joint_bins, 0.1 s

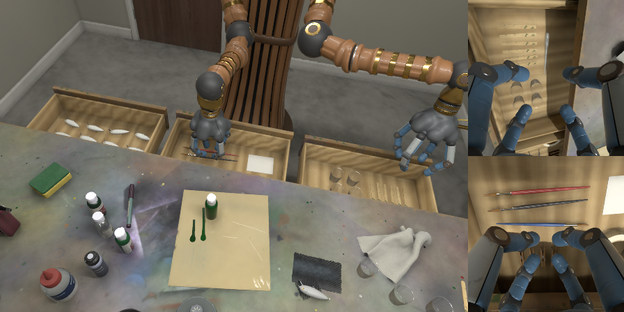R joints -43 42 47 77 -30 -106 -49, 747 -53 114, 1 1 -100, 71 70 1, 34, tips 0 -27 179, 26 0 179, 0 26 179, -26 0 178. L joints -9 64 74 87 -48 -97 156, 734 588 239, 26 0 -97, 69 70 18, 75, tips 0 47 179, 47 0 178, 0 -47 179, -47 0 179. Torso joints 405. Camera 1433 115 985, -61 -7 -79, -20 98 6

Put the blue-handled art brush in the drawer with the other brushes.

129 131 125 133 126 119 126 69 128 124 128 132 128 128 128 133 127 123 128 127 128 128 128 128 128 128 128 97 128 128 128 128 128 128 128 128 128 128 128 128 128
